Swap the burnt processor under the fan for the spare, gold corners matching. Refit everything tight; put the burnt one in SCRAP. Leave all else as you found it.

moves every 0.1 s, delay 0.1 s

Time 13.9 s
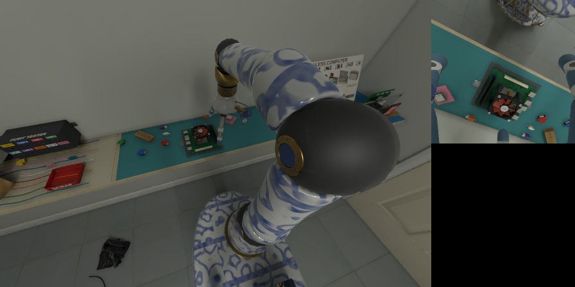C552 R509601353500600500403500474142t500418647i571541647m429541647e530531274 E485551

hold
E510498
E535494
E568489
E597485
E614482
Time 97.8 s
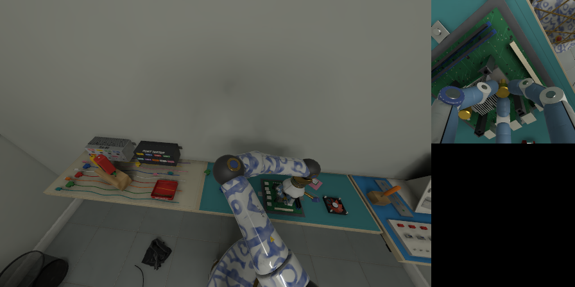C545 R588675331500600500410500457013t500485646i513508646m488507645e511591314 E525545

R500499500500443500500t500510495i488492493m511494494
R500499500501442500500e504488497
R500499499501443500500i489491493
R500500499500443500500i489489493m513500495e505488497
R500500499500442500500t500508496i492490494m511503496
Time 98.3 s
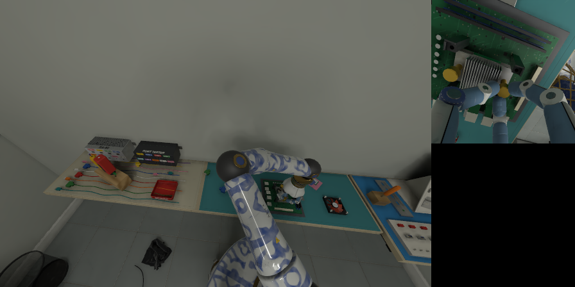C545 R588675331500600500484500401012t500486646i512509646m487503645e514585313 E525545

R500499500501442500500t500509496i490490493m512501496e506486496
R500501500501442500500t500510495i492486493m513501495
R501500500501442500500e508486496
R501500500500442500500
R501500501500442500500i488489492m511498495
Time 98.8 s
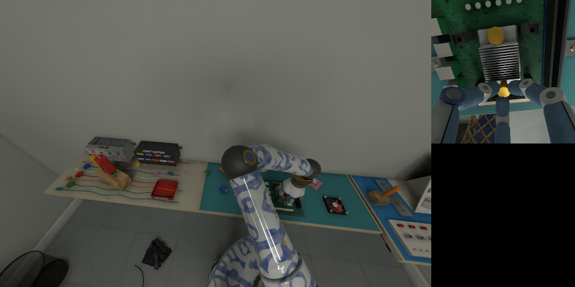C545 R588675330500600500580500440012t500486646i513508646m489506645e517578311 E525545

R501500501501443500500e510484494
R501501501501443500500
R500501502500442500500m510499496e513485494
R500500502500442500500
R500500502500443500500e514485493
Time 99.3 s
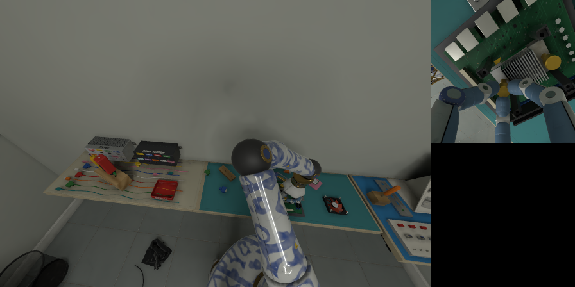C545 R588675331500600500590500543012t500486646i513507646m489506645e523569307 E525545

R500501502501443500500
R499501501500442501500e516485493
R499500501500442501500
R499501501500442500500e517487492
R499500501501442500500
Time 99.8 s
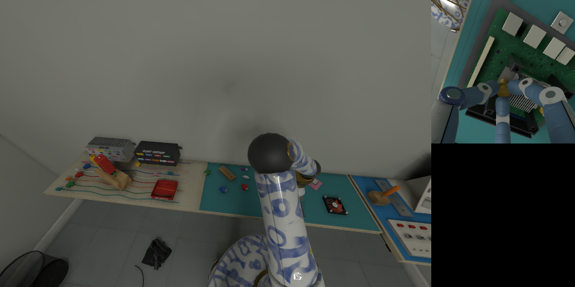C545 R588675331500600500504500600012t500486646i513507646m489506645e532560303 E525545

R499500501500443500500e517488491
R499501500500443500500
R499501500500442500500m509500497e517491492
R499500500500455500500
R499500500500479500500
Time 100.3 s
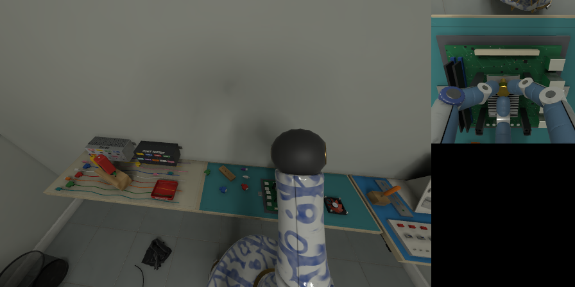C545 R588675331500600500409500542012t500486646i514507646m489507645e543553297 E525545

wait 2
Rt500508497i490492494m506499498
Rt500503499i497497498m502500499
Rt500499500i501500500m499500500
R500500500i501501500m499501500
Rt500498500i501501500m498501500
Ri501501500m499501500
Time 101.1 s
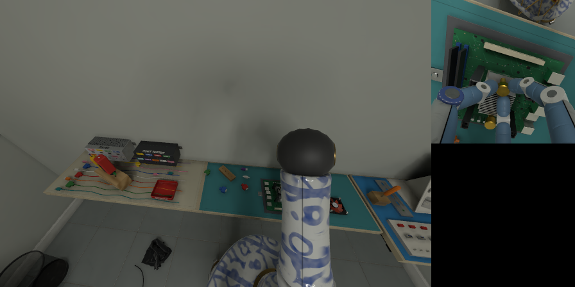C545 R588675331500600500406500533017t500483647i516508646m487508645e543553297 E525545

Rm499501500
Rt500500499
R500499500500504500500
R500498500500524500500
R500497500500545500500e484507506
R500496500500555500500m499500500
R500496500499557500500t500499501i500501500m498501501e480511509
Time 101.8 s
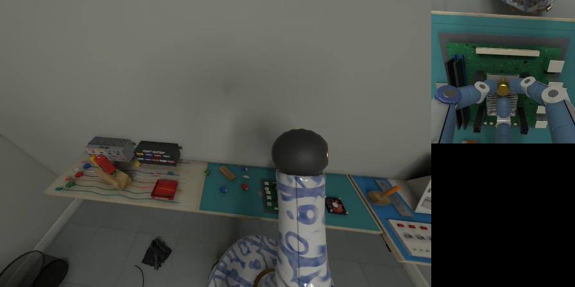C545 R588674331500600500423500563018t500483646i516508647m487508645e540554298 E525545

R501498499500557501500m497501501e481513510
R500500500500557500500t500499501
R500500500500558500500t500499500
R501500500500558500500e483516509
R501500499499557500500
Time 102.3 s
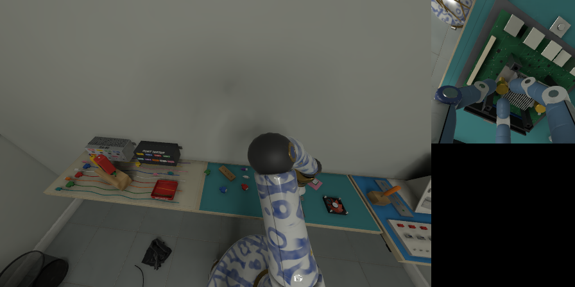C545 R588673331500600500531500595021t500481646i516509647m484509646e528563304 E525545

R500500500499557500500e484517509
R500500499500557500500
R500500499500557500500e486517508
R500500499500557500500
R499500500500557500500e488518507
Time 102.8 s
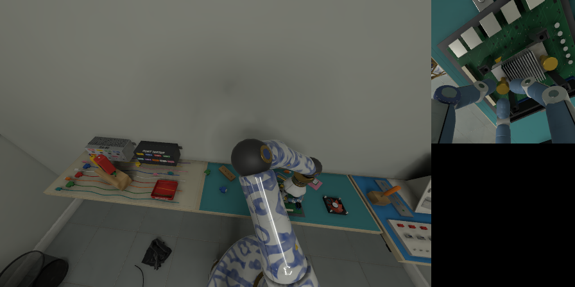C545 R588673331500600500598500517021t500481646i516509647m484509646e520572308 E525545

R500500499500558500500
R500500500500558500500e490517506
R500500500500557500500
R500500500499557500500e492517505
R500500500500558500500
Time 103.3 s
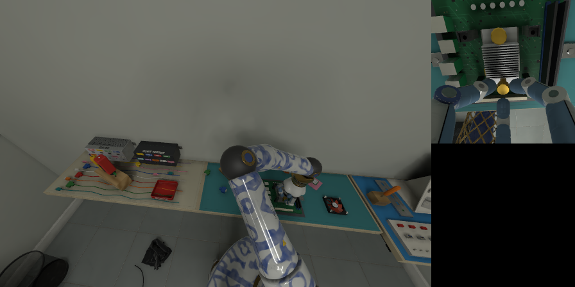C545 R588673331500600500561500421021t500481646i516509647m484509646e515581311 E525545

R500500500500557500500e492515504
R499500499500557500500
R500500500499558500500e495515504
R500500500500558500500
R500500500500557500500e496513503
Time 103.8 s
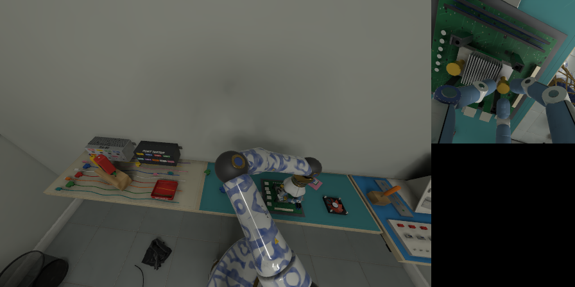C545 R588673331500600500458500409021t500481646i516509647m484509646e511588313 E525545

R500502500500557500500
R500503501499553500500e498514504
R500504501500533500500
R500505500500512500500
hold
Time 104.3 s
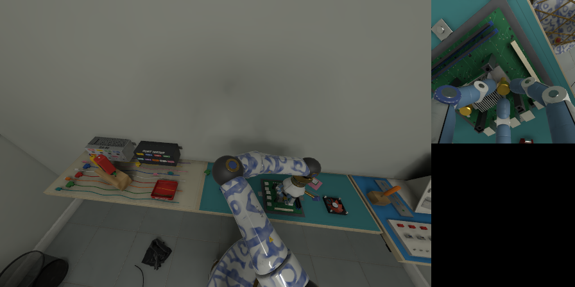C545 R588674331500600500405500469021t500481646i516509647m484509646e510594314 E525545

hold
hold
Rt500504500i496498500m503498500
hold
Rt500504500m503498500
Rt500502499i496498498m503498499
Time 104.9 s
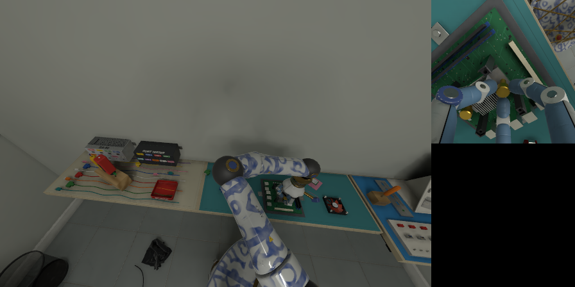C545 R588675331500600500404500471016t500484647i514508647m486508646e510594315 E525545

Rt500505497i492495495m506496496
Rt500504498i493496496m505497497
R500500500500487500500t500505498i493496496m506497497
R500500500501463500500t500506497i492495495m507496496e502494499
R500499500501447501500
R500499500500442500500t500507497i491493495m508496496e504489498
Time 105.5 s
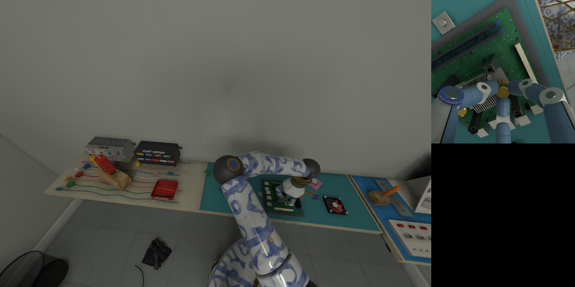C545 R588676331500600500421500439013t500485646i512508646m488507645e511592314 E525545

R500499500500442500500t500508496i490493494m509496495
R500499500500442500500t500508496i488492493m511495494e504488497
R500500499501441500500i489491493m510499495
R500500500501441500500i489490493m511497495e504487496
R501500500501441500500
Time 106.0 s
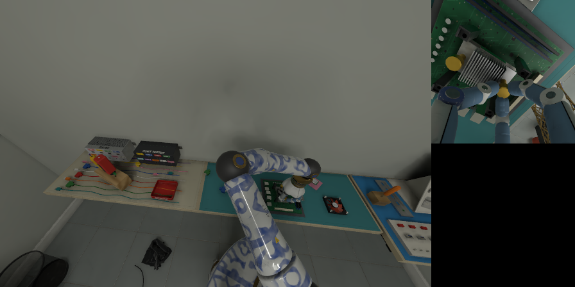C545 R588675330500600500519500402012t500485645i511510646m488505645e514584312 E525545

R501501500500441500500i492488493e506487497
R501500500500441500500i490489493
R500500501500441500500e508486496
R500500501501441500500
R500500501501441500500e510485495
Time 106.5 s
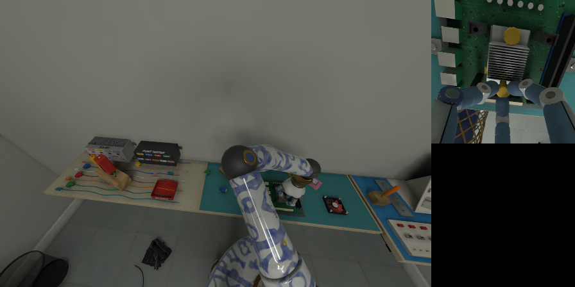C545 R588675330500600500596500473012t500485645i512508646m488506645e518576310 E525545

R500500501500441500500
R500500501500441500500e512485495
R500500501500441501500m511498495
R500500501500442500500e514484493
R500501501500441500500
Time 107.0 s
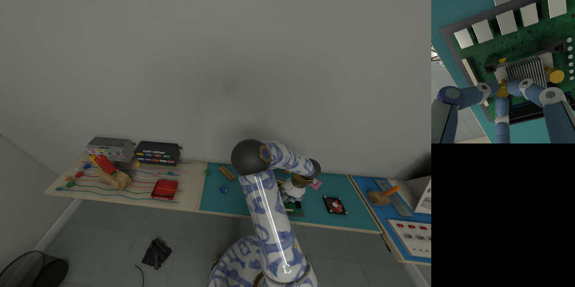C545 R588675331500600500567500575012t500485645i512507646m488505645e525568307 E525545

R499500501500441501500e515485492
R499500500500442501500
R499500500500441500500e516485492
R499500500501441500500
R499500500500441500500e518487491
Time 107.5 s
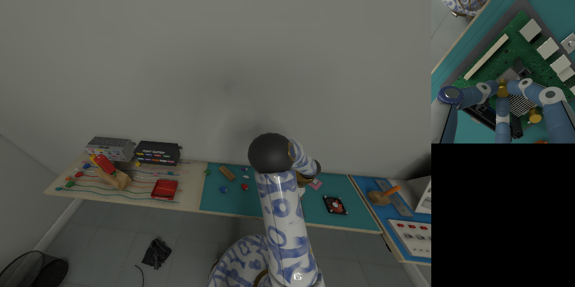C545 R588675331500600500463500593012t500485645i513507646m489506645e534559302 E525545

R499500500500442500500
R499501500500442500500t500509496i490489493m510499496e517490491
R500500500500455500500
R500500500500478500500
hold
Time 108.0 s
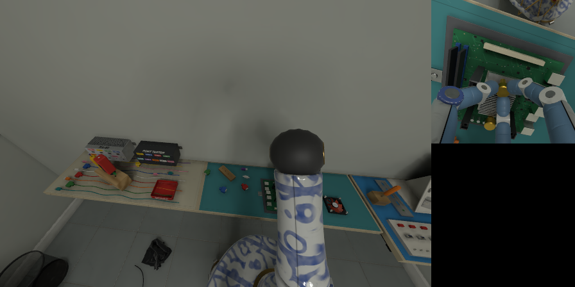C545 R588675331500600500404500527012t500485645i513506646m489507645e541554298 E525545

Rt500506497i492493495m504500498
Rm504499498
hold
Ri491493495
hold
R500501499
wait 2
Rt500505498i492495496m504498498
R500500500t500502500i497498499m502499500
R500499500500504500500t500499500i501500500m499500500
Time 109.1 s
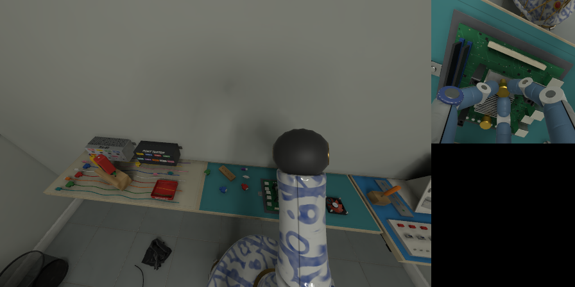C545 R588675331500600500403500522013t500485645i514507646m489507645e542554298 E525545

R501498499500524500500t500499500i501500500m499501500e491504504
R501497499500546500500t500499499
R500496500500557500500e481510508
R500496500500559500500e479513509
R500498501500558500500t500499501i501502500m498500501e481514509
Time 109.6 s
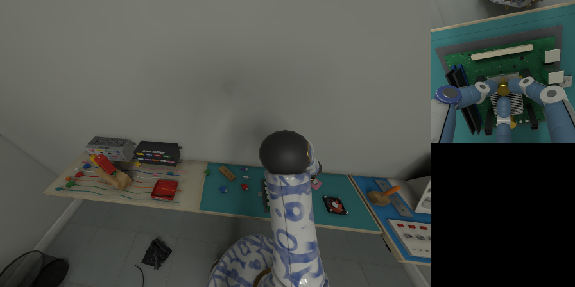C545 R588674331500600500439500580016t500483645i515507646m488508645e536557300 E525545

R501500500500558500500m497501501
R501500499499559500500t500498501m497501501e484516510
R500500499499559501500i501502500m497501501e482518510
R500500500500558500500
R500500500500558500500e485517508
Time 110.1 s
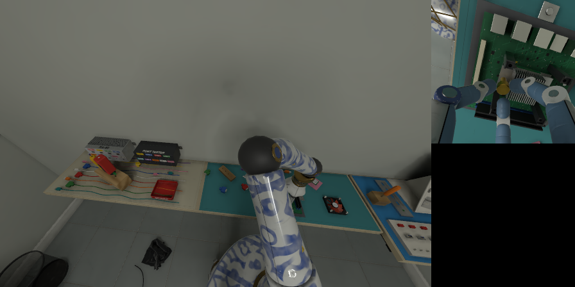C545 R589673331500600500544500590021t500481646i516509646m485509646e526565305 E525545

R500500499500558500500
R500500500500558500500e488518508
R500500499500559500500
R500500499499559500500e489517506
R500500500499558500500
